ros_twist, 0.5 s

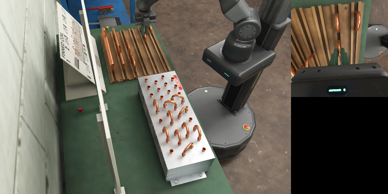R 363 -407 59, 0 0 -100, -94 35 0, 9. Base. Camera 1034 532 926, -37 -50 -78, -81 58 1

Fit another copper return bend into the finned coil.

twist: {linear: {x: 0.079, y: 0.162, z: 0.108}, angular: {x: 0.02, y: 0.03, z: 0.39}}
gripper: {position: 0.000}
cmd_vel: {linear: {x: 0.000, y: 0.000}, angular: {z: 0.000}}
